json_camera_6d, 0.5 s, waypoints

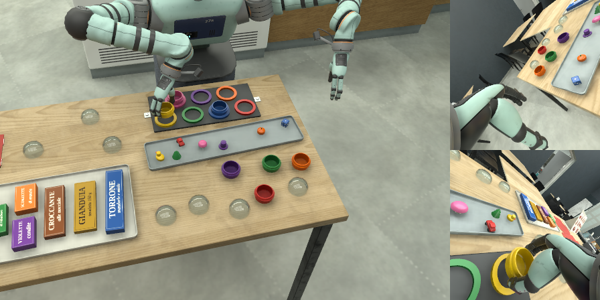R -192 -129 1378, -4 65 76, -59 60 -54, 45, tips 13 10 104, 18 69 105, 4 67 105. L 338 -196 1360, -3 65 76, 3 -76 65, 71, tips 13 3 105, 17 -81 106, 3 -81 105. Base. Camera 1822, 3 -65 -76
{"right": {"position": [-0.192, -0.129, 1.378], "rotation": [0.804, 0.471, -0.362, -0.593, 0.597, -0.541], "gripper": 0.045, "thumb": [0.013, 0.010, 0.104], "index": [0.018, 0.069, 0.105], "middle": [0.004, 0.067, 0.105]}, "left": {"position": [0.338, -0.196, 1.360], "rotation": [-0.999, -0.044, -0.006, 0.029, -0.757, 0.653], "gripper": 0.071, "thumb": [0.013, 0.003, 0.105], "index": [0.017, -0.081, 0.106], "middle": [0.003, -0.081, 0.105]}, "base": [0.000, 0.000, 0.000]}

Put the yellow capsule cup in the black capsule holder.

{"right": {"position": [-0.196, -0.124, 1.387], "rotation": [0.804, 0.471, -0.363, -0.593, 0.597, -0.541], "gripper": 0.030, "thumb": [0.013, 0.017, 0.104], "index": [0.017, 0.063, 0.105], "middle": [0.004, 0.065, 0.105]}, "left": {"position": [0.338, -0.196, 1.360], "rotation": [-0.999, -0.044, -0.006, 0.029, -0.757, 0.653], "gripper": 0.072, "thumb": [0.013, 0.003, 0.105], "index": [0.017, -0.081, 0.106], "middle": [0.003, -0.082, 0.105]}, "base": [0.000, 0.000, 0.000]}
